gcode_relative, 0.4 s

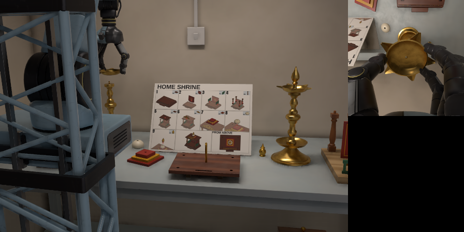R 749 200 339, -1 2 -100, -2 100 2, 115, tips 0 -54 179, 30 45 182, 0 84 178, -30 44 183. Camera -702 -481 521, 93 26 -25, 26 -96 -2

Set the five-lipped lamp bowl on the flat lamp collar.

G91 G1 X20.4 Y20.1 Z-26.1 A0.2 B-0.1 C2.9 S99.8
